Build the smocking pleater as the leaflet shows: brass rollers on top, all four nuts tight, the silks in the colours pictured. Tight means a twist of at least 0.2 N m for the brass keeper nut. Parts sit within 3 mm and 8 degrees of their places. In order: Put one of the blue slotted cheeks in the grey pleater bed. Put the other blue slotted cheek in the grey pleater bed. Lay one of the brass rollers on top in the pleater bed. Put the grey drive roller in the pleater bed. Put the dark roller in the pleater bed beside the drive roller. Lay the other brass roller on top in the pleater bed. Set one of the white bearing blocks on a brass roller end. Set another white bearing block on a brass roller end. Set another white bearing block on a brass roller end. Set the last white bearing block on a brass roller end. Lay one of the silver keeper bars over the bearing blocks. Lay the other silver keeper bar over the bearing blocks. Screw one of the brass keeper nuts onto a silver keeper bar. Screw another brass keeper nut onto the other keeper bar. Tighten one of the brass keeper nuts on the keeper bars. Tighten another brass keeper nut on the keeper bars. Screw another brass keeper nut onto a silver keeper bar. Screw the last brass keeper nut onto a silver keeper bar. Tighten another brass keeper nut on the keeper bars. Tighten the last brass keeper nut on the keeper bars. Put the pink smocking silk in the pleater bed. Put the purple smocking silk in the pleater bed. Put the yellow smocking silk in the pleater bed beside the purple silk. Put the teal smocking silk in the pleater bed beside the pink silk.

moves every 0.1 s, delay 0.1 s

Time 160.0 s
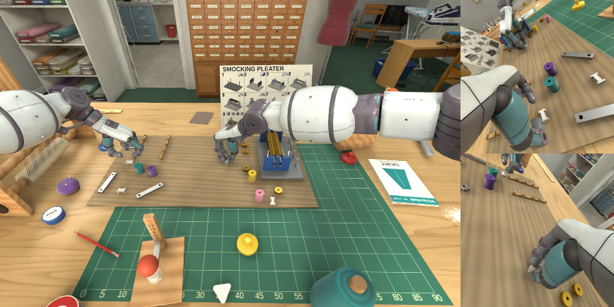C541 R497637402501600500423500564007t521542653i534569654m509571654e605545324 L400634401500600500400500492019t524470633i526414635m508446593e359555297 E500541

L499513500
L499517500499501499500
L500513500
L501512500
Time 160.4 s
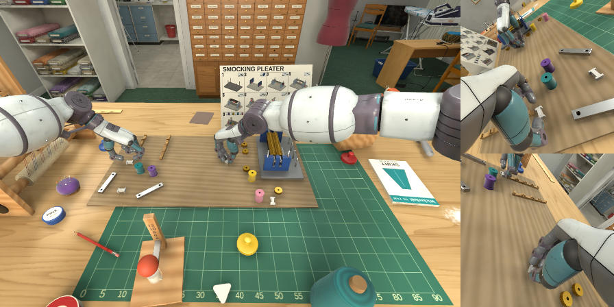C541 R497637402500600500423500564007t521543653i534569654m509571654e605545324 L400639401501600500400501493019t524470633i526414635m508446593e360557297 E500541

L501511500
Rt502507498i499496499 L500507501
hold
hold
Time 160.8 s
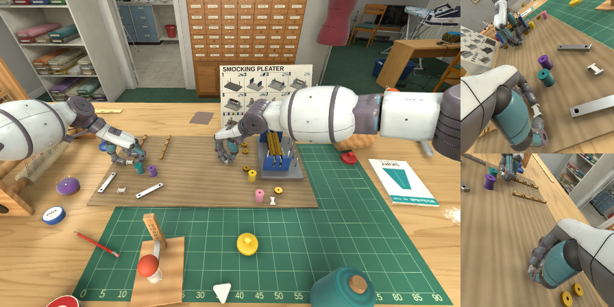C541 R497637402500600500423500564007t521543653i534569655m509571654e605545324 L400642401501600499400501493019t524470633i526415635m508446593e361560298 E500541

Lt500498500i500501501
Lt500495500i500504501
hold
Li500505500
Lt500498500i500505500
